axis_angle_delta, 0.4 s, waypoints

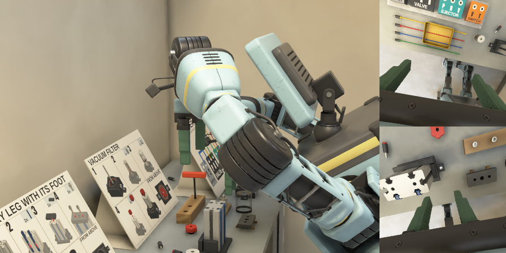R 415 -161 162, 1 0 -100, -1 -100 0, 41. L 410 264 385, 0 -1 -100, 0 -100 1, 110. Base. Camera 110 1341 679, 27 -94 -21, -96 -27 -2

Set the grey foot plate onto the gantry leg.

right position: -1.8 -7.5 -4.3; rotation: -0.86 0.51 0.03 0.2; gripper: 10.3
left position: 0.0 0.0 0.0
base: 0.0 0.0 0.0
